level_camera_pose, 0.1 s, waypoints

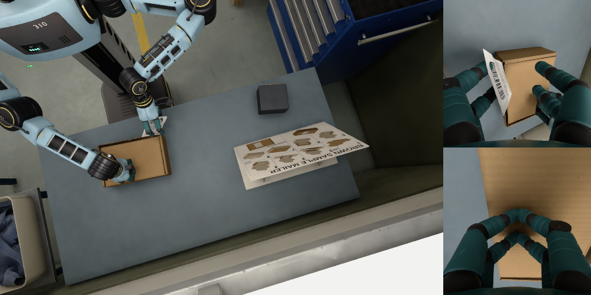R -369 1011 30, 0 100 -4, -21 4 98, 0, tips 18 -3 130, 19 6 130, -19 5 130, -19 -4 130. L -240 920 197, 8 91 -41, 18 -42 -89, 52, tips 18 30 131, 19 -38 130, -19 -30 131, -19 30 131. Base. Camera 1110, 0 99 13, 100 0 0
R408753258500600496479504598000t500500500i500500500m500500500r500500500 L440730299508591459518458411052t500500500i500500500m500500500r500500500 B500500500

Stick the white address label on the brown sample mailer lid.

R408753258501600496480504598000t500524484i500464473m500466473r500534473 L459728306507594466520465408065t500508500i500494500m500491500r500509500
